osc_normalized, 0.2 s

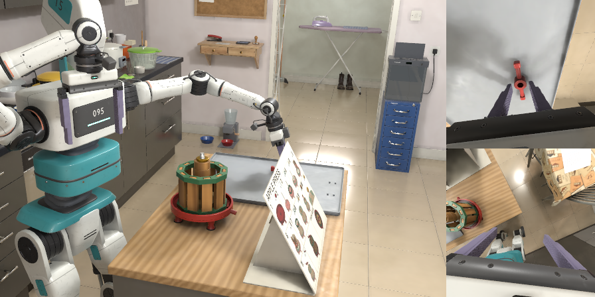R 360 -231 1260, 0 0 -100, -34 -94 0, 128. L 557 618 916, 32 12 -94, -34 94 0, 46. Base. Camera 1248 -1099 1679, -47 81 -35, 86 51 2

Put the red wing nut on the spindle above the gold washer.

[0.000, 0.000, 0.000, 0.000, 0.000, 0.000, -1.00, 0.002, -0.002, -0.012, -0.002, 0.003, 0.001, 0.91, 0.000, 0.000, 0.000]
